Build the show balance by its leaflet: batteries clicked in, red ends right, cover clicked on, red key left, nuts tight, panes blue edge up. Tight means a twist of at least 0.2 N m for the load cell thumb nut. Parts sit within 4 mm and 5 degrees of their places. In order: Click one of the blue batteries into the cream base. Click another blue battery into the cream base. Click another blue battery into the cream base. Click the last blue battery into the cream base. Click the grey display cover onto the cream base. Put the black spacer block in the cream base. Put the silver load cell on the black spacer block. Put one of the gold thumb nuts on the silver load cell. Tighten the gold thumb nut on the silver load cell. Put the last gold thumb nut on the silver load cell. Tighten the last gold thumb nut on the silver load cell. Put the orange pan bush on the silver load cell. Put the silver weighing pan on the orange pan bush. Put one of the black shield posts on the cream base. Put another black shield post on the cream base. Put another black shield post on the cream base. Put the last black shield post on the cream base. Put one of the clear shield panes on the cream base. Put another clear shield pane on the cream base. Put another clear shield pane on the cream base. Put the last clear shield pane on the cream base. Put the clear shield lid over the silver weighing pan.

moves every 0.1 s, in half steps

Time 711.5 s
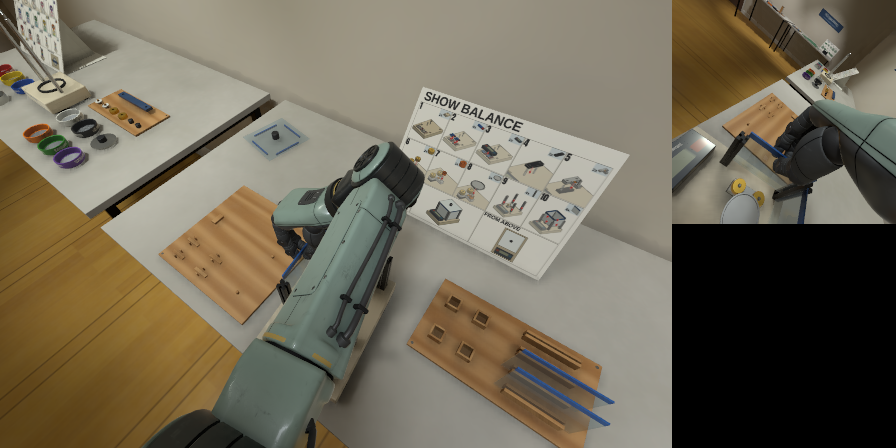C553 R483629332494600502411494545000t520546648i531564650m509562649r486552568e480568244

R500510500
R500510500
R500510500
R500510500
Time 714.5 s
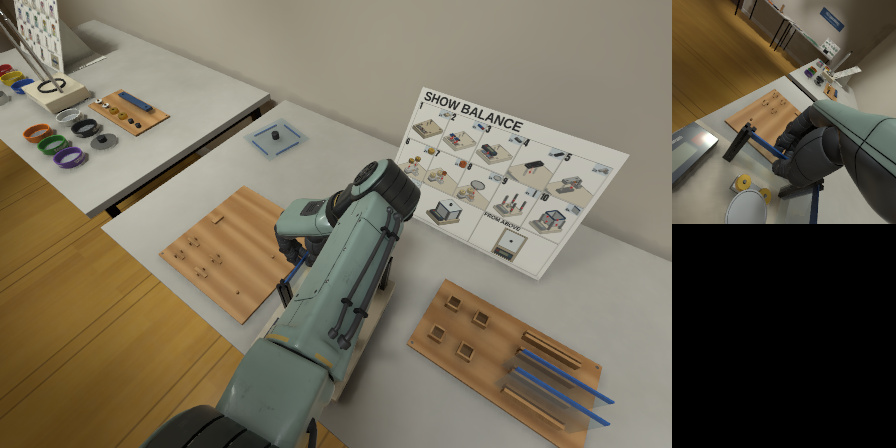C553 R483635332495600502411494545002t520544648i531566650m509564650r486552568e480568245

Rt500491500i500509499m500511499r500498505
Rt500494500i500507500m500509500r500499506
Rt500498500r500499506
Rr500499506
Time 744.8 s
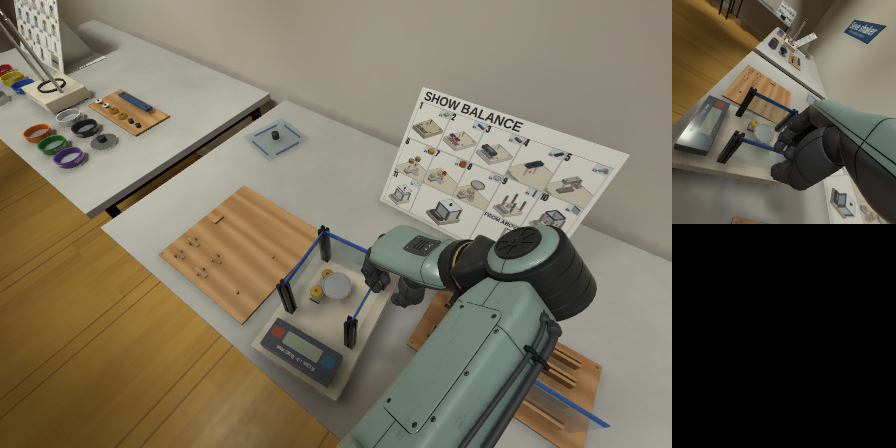C553 R522625310496600506436493576018t519538649i531574650m508574650r487549579e487574226

R527498484498532499500
R527498484498532499500
R528498482498532499500
R528498482498530499500
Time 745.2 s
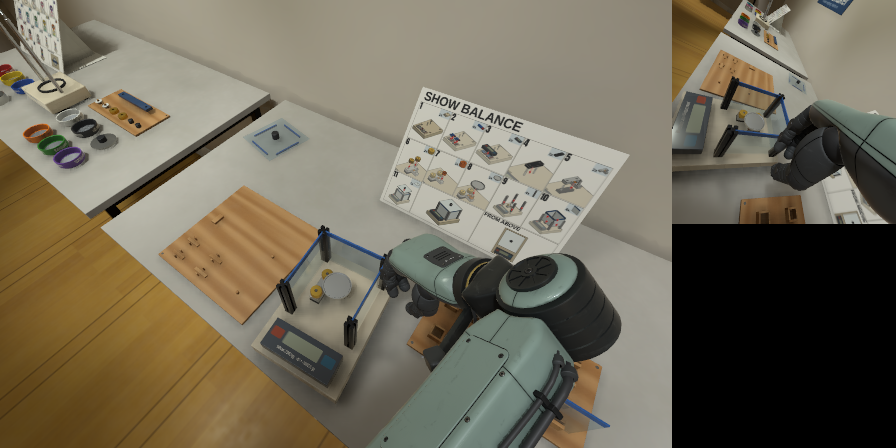C553 R528624306498600505457495590018t519538649i531574650m508574650r487549579e484576221

R528498482500530500500
R527498484500532500500
R527500484497532501500
R527500484497530501500
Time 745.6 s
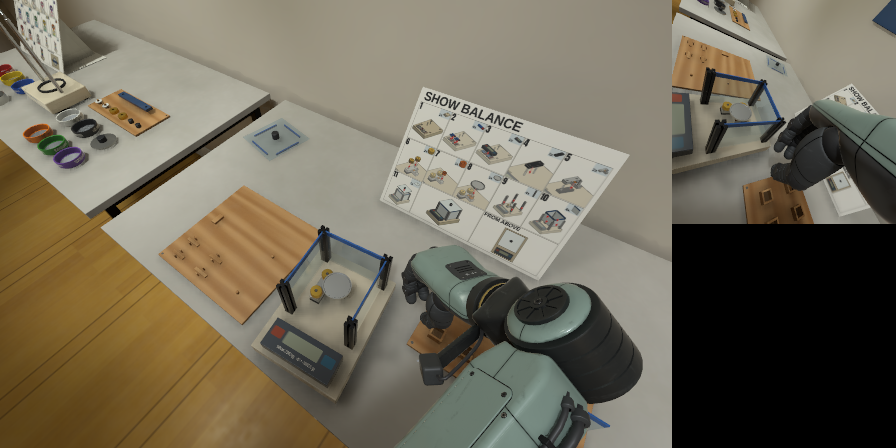C553 R534624302498600504480495598018t519538649i531574650m508574650r487549579e481578216

R529498485498530499500
R529498485498532499500
R530498483498532499500
R529496485498530499500
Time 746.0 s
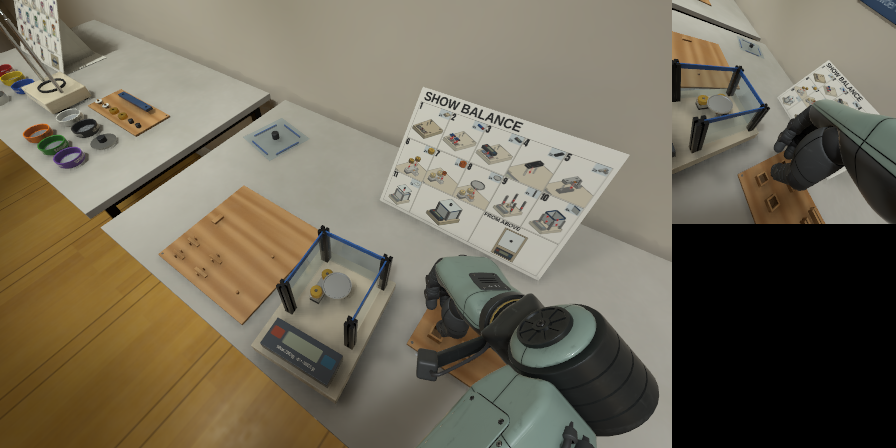C553 R540623299499600504501496600018t519538649i531574650m508574650r487549579e479579213

R527498484498530499500
R527498484498532499500
R527498484498532499500
R529498485498532499500
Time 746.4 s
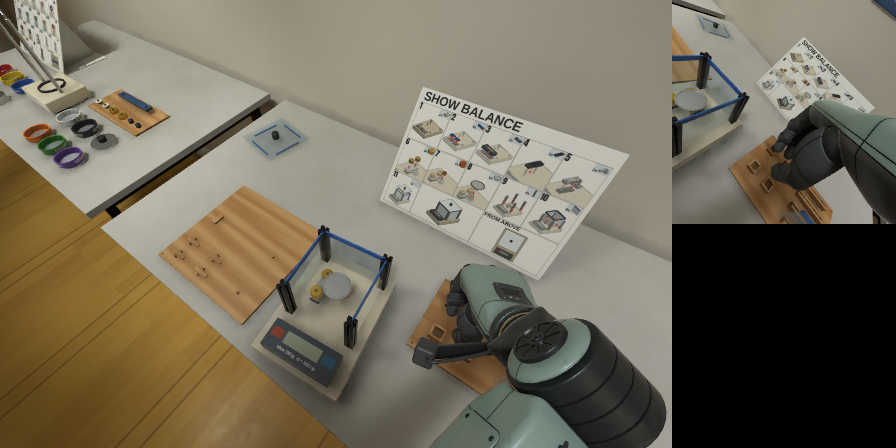C553 R547623295500600502528498596018t519538649i531574650m508574650r487549579e476579211

R527498484497530501500
R527500484497530501500
R529500485498532499500
R530498483498530499500
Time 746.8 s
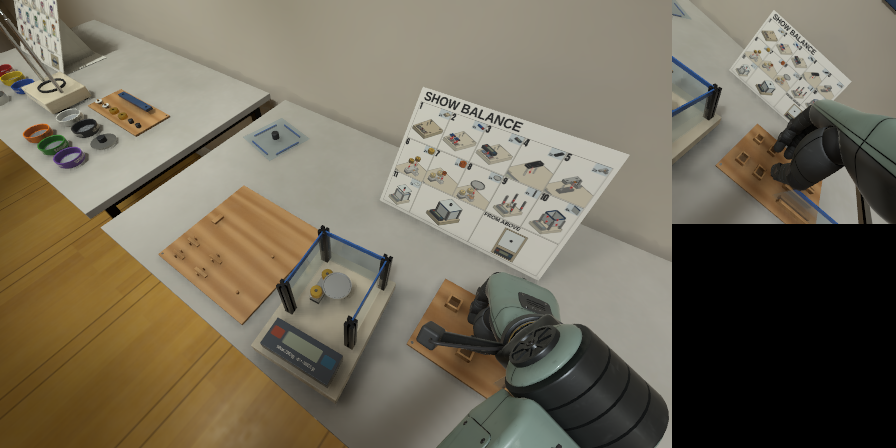C553 R553623291500600501550499587018t519538649i531574650m508574650r487549579e475580210

R535500479498524499500
R544506476498518499500
R552514471
R558520468
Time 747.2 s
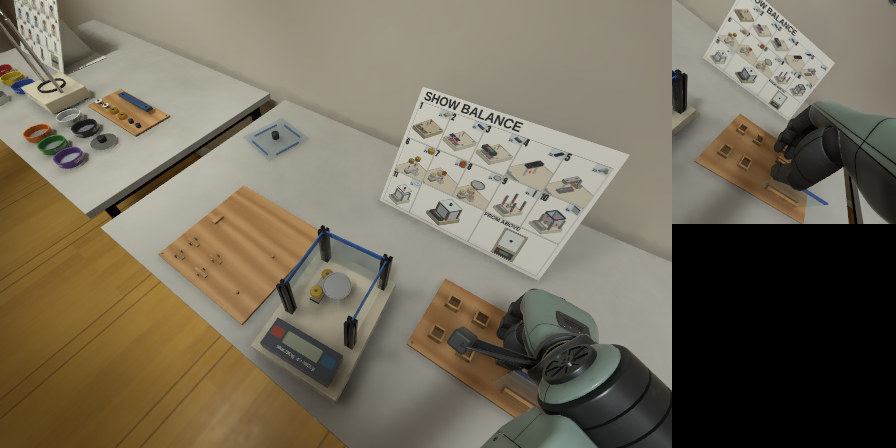C553 R563625285500600500559500581018t519538649i531574650m508574650r487549579e478579211

R560522465
R561520463
R563520464
R560520465
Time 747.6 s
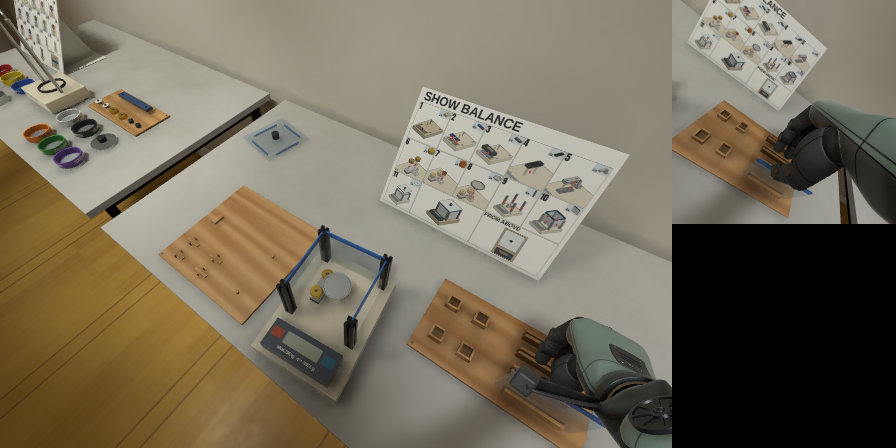C553 R576629278500600500559500581018t519538649i531574650m508574650r487549579e486577212

R549520472
R537520479
R520520487
R506518494
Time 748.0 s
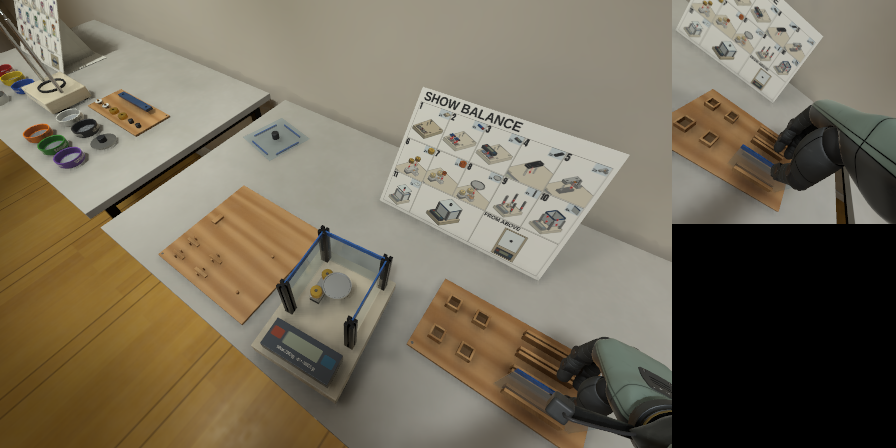C553 R584634273500600500559500581018t519538649i531574650m508574650r487549579e492575212

R501510498
hold
hold
hold
R500502500
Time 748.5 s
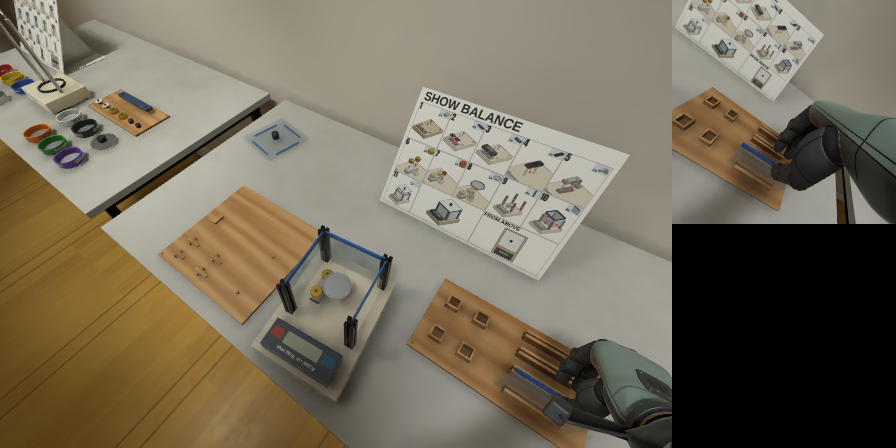C553 R584635273500600500559500581018t519538649i531574650m508574650r487549579e492575212

R500506500
R499508497
R499510497
R499512497
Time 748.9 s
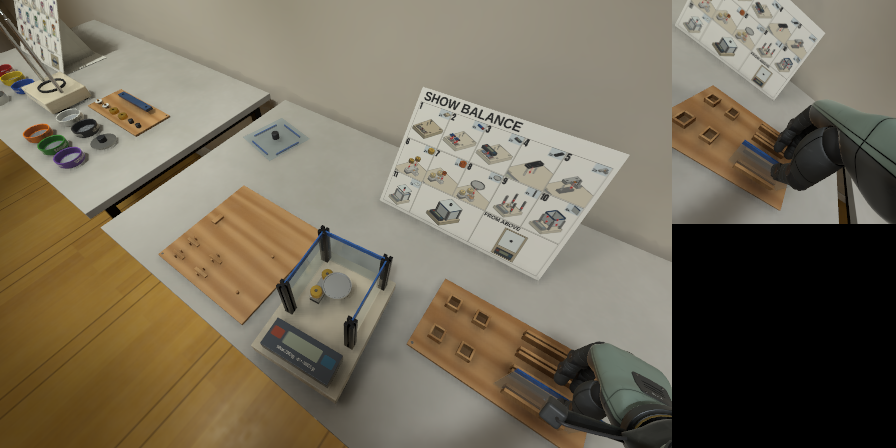C553 R584637273500600500559500581018t519538649i531574650m508574650r487549579e491575212

R501512498
R500510500
R500510500
R500510500
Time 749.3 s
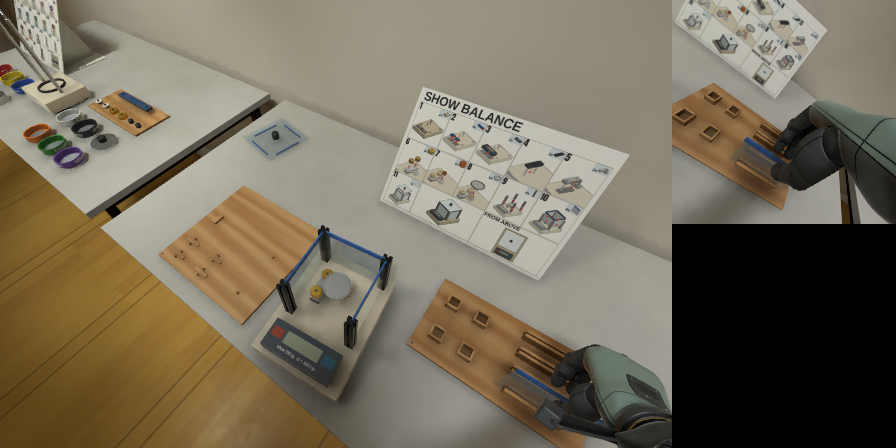C553 R584640273500600500559500581018t519538649i531574650m508574650r487549579e492575212

R500510500
R500510500
R500510500
R500510500
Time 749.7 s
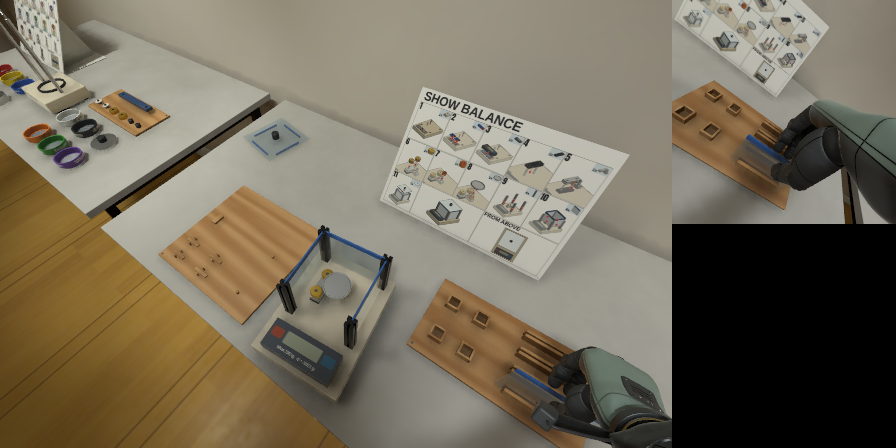C553 R584642273500600500559500581018t519538649i531574650m508574650r487549579e492575212

R498508499
R498504499
hold
hold
Rt500503500i500497500m500498500
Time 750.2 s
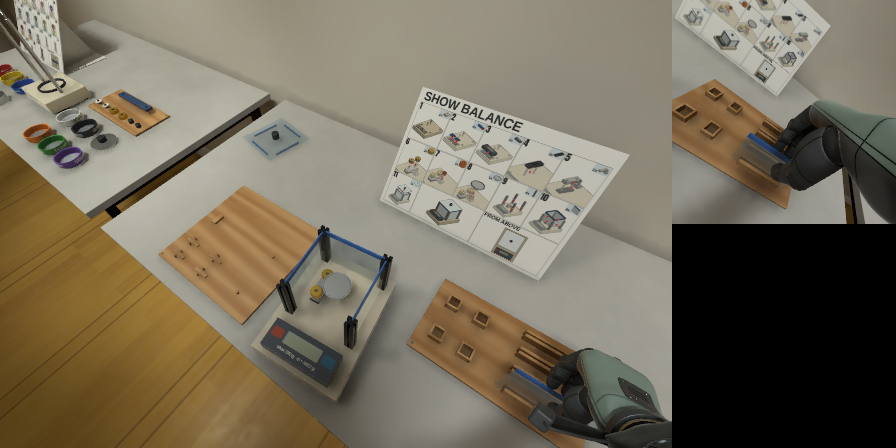C553 R584643273500600500559500581017t519538649i531574650m508574650r487549579e492575212

Rt500506500i500494500m500494500
Rt500506500i500493500
Rt500506500i500493500m500494500
Rt500505500i500493500m500494500
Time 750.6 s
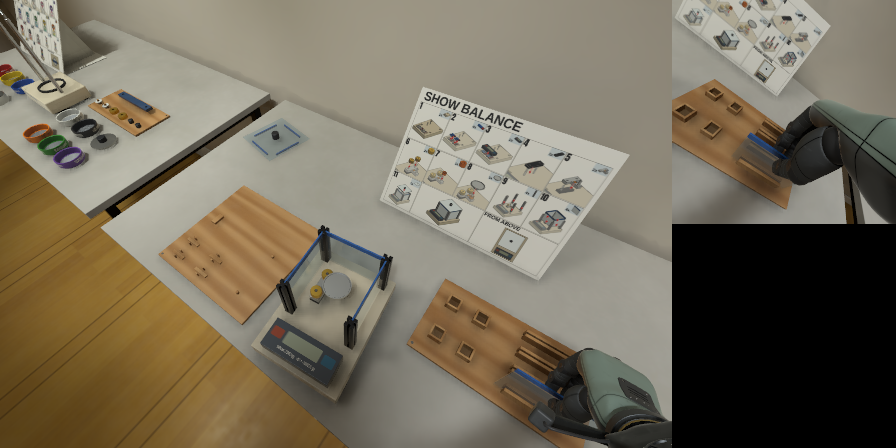C553 R584643273500600500559500581003t520545649i531566651m508567650r487549579e492575212

Rt500505499m500494499
Rt500502499i500497499m500499499
Rt501509497i499495498m500498498r500500499
Rt502516494i498492496m500495496r500500496
